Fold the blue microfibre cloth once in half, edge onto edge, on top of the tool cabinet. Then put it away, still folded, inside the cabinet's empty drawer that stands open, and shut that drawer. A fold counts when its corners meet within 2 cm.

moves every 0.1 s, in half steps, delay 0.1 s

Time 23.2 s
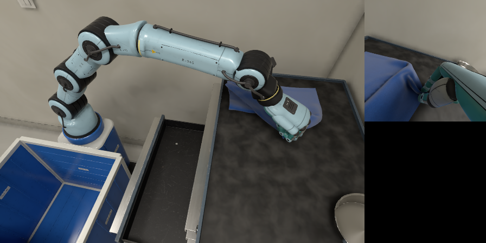C550 R575637354513598517585498448000t519545649i519567651m507551589r488548579l475546571e439582399

Rt500515495i503484495
Rm500500496r500500496l501501497
Rm500500496r500500497l501501497
Rm500500496r500500497l501501497
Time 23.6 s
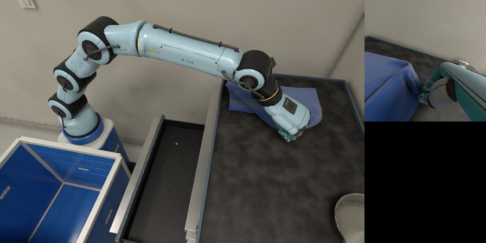C550 R575637354513598517585498448000t519546649i520565651m507552583r488548574l475547567e439582399

R503504505498498501500m500500496r500500497l500501497
R508496514495496503500m500500496r500501497l500500497
R515482526490492506500m500500496r500501497l500500497
R522464540482488508500m500500497r500501497l500501497
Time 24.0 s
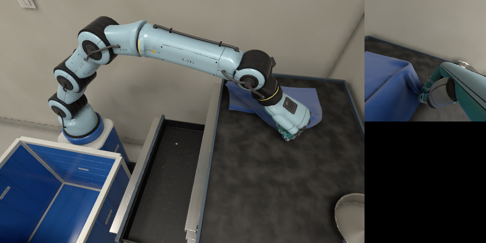C550 R576637355512598516586498449000t519546649i520565651m507552579r489548571l475548563e440582400

R531450551476484511500m500501497r500501497
R539442561470482512500
R548446569467478514500m500502499r499501498l500501499
R553458574464478513500m500501499r499502499
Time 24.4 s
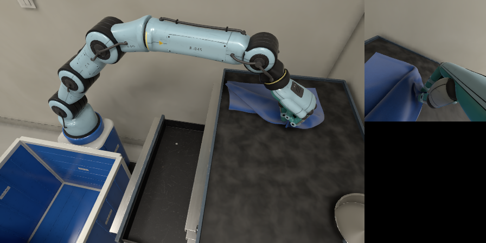C550 R580630363505600504590497456000t520546649i520565651m507553575r489549568l474549561e446586404

R555468574465478511500
R550478568468480509500
R544484558474482507500
R534490545481486506500
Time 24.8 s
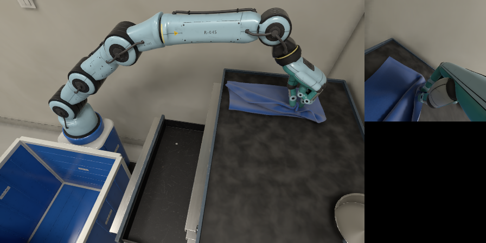C550 R589624374500599483595495469000t520546649i520565651m507553574r488551567l474550560e456594411

R524494530486490503500
R512496518
hold
R501498502498500501500
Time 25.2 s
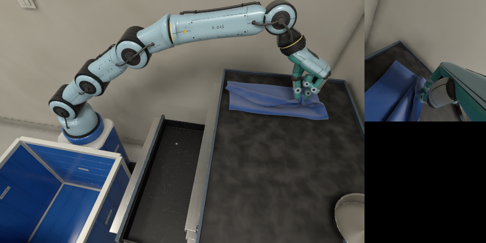C550 R592624378499597477596495473000t520546649i520565651m507553574r488551567l474550560e459597413

hold
hold
hold
hold
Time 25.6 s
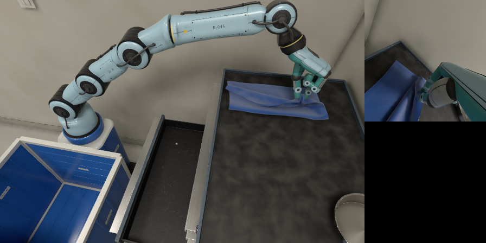C550 R592623378498597477596495473000t520546649i520565651m507553574r488551567l474550560e460598413

R506502506496496500500
R511504512489492501500
R518506520483488503500
R521508525479486503500
R525510528476486502500
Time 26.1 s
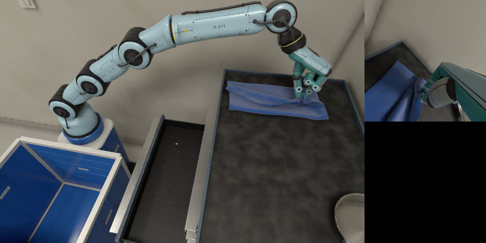C550 R594624379499596472597495478000t520546649i520565651m507553574r488551567l474550560e461599415

R526512529476484502500
R527516533474484503500
R528520535474484503500
R529524536474484503500
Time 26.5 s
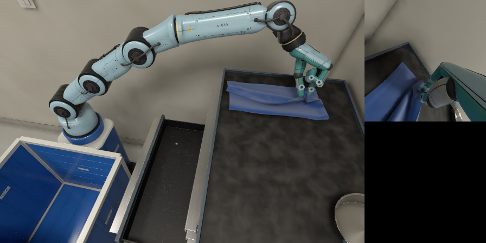C550 R598626383500591459599494487000t520546649i520565651m507553574r488551567l474550560e463601420

R529526536473484506500
R527530535474486507500
R522532531474488507500
R517528527478490505500
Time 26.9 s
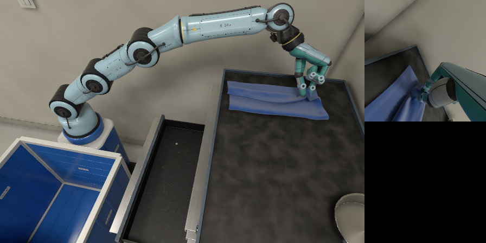C550 R603630388501584447600496495000t520546649i520565651m507553574r488551567l474550560e466605424

R513522520482492505500
R510512513489496504500
hold
hold
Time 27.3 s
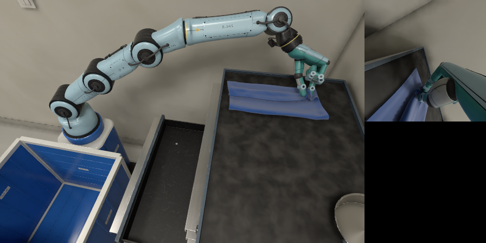C550 R605633391501579439600499500000t520546649i520565651m507553574r488551567l474550560e467607427

hold
hold
Rt498510496i501489496m500500501l500500501
Rt498495499i499505499m500499506r500498505l500500503
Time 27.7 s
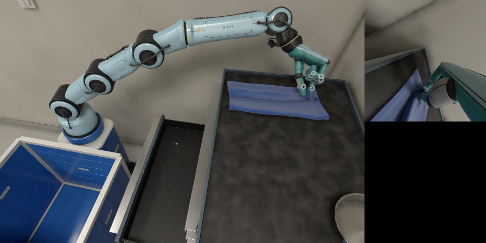C550 R605633391501579438600499500000t520546649i519566651m507553575r488551567l474550560e468608427

Rt498478500i499521500m500497508r500497510l501497508
Rt498472500i499526500m500499511r500499507l501498505
Ri499523499r500500503l500499503
Rm500501505r500500502l500500502
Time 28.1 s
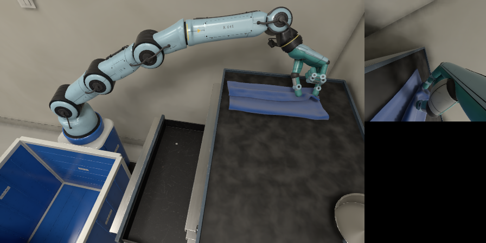C550 R605633391501579439600499500032t518521649i518590650m508552586r488549575l474547567e468608427

Rr500499504
Ri500501500r500500502
Rm500500501r500500502l501500502
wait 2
Rt500501500l500499501
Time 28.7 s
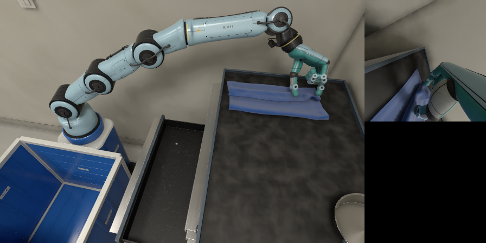C550 R605633391501579439600499500037t518518648i518594649m507552589r488548579l474546571e468608427

hold
R500496500
hold
R500494500
R498494501
R497492499
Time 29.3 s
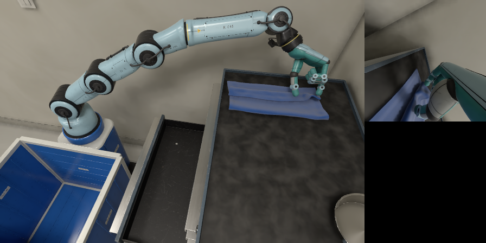C550 R605633391501579439600499500037t518518648i518594649m507552589r488548579l474546571e468608427

R495488498502500499500
R491478496508500498500
R483466491516500496500
R473450485526502493500
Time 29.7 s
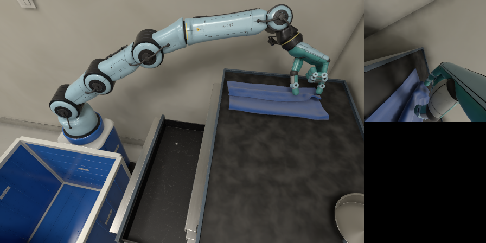C550 R604630391501581441600498499037t518518648i518594649m507552589r488548579l474546571e467606426

R459446479535504492500
R440448471540508494500
R424460462544510496500
R410474458546512497500
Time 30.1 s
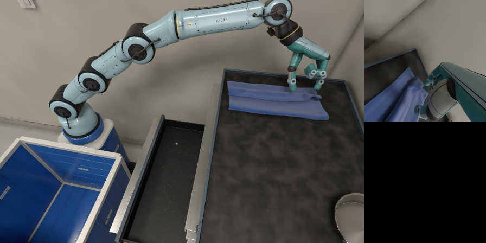C550 R596623388503590458600495496037t518518648i518594649m507552589r488548579l474546571e459595420

R401482454547514499500
R397490455548516500500
R400492457547514501500
R409492459542514502500
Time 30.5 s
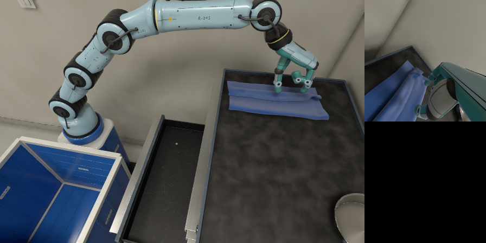C550 R581621382501598482599496487037t518518648i518594649m507552589r488548579l474546571e444581414

R424494467535510501500
R441494473526508501500
R460498481519506501500
hold
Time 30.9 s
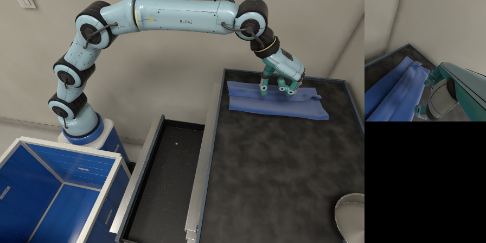C550 R570620378500600498598499481037t518518648i518594649m507552589r488548579l474546571e435575410

hold
hold
hold
hold
R504514507
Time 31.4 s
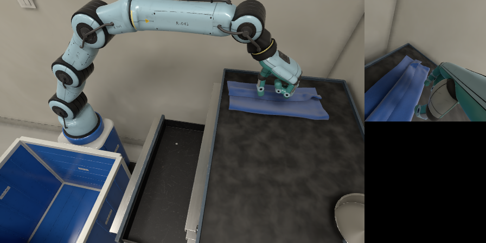C550 R569620377500600500598500481037t518518648i518594649m507552589r488548579l474546571e434575410

R511530516
R519552526499500498500
R523564533
R520568535
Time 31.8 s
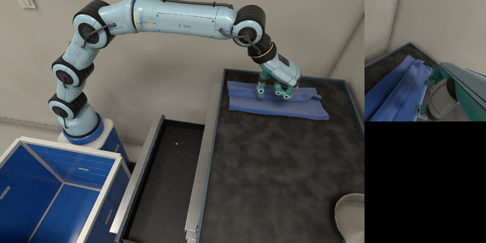C550 R571626381501600500598499480037t518518648i518594649m507552589r488548579l474546571e436576411

R515564540499498498500
R513544548
R512524558
R512508567
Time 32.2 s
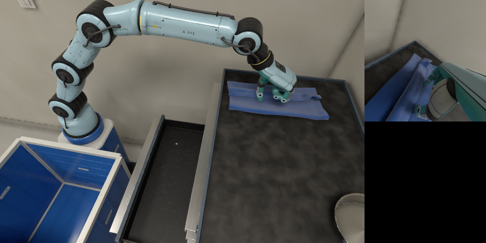C550 R574635388501600499598499481037t518518648i518594649m507552589r488548579l474546571e436576414

R513502573
R513500573
R515500572
R513498564
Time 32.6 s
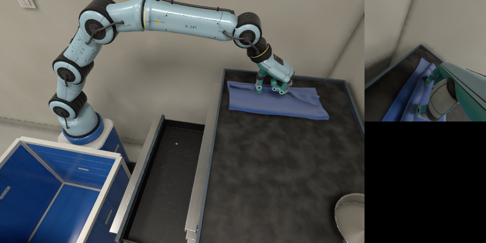C550 R576635399501600499598499481037t518518648i518594649m507552589r488548579l474546571e437576418

R511498556
R507500537
hold
hold
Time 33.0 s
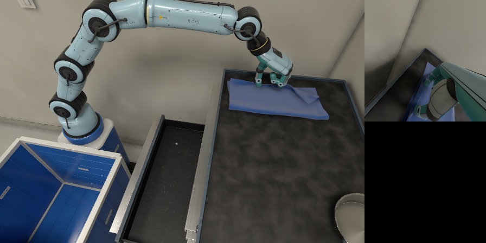C550 R577635406501600499598499481037t518518648i518594649m507552589r488548579l474546571e438576421

hold
hold
hold
hold
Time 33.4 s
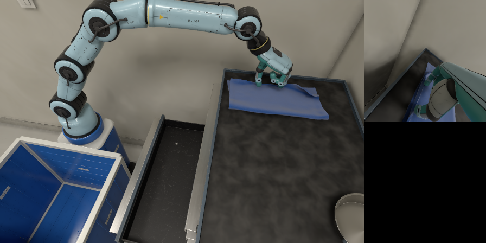C550 R578635406501600499598499481037t518518648i518594649m507552589r488548579l474546571e438576421

hold
hold
Rt501499499
hold
hold
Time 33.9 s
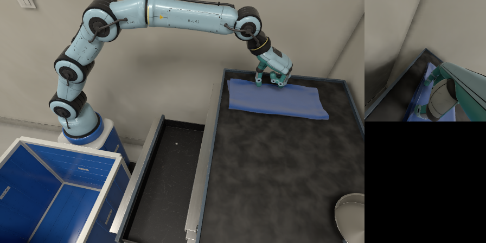C550 R577635406501600499598499481037t518518648i518594649m507552589r488548579l474546571e438576421

hold
hold
R502492512
R503480526t500500501
R502454533
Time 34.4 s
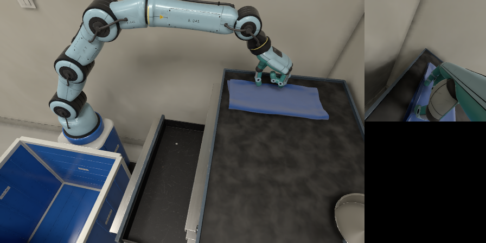C550 R578634408501600500598499481038t518517648i518594649m507552589r488548579l474546571e438576422

R494432526
R459428509
R422440488
R391450474
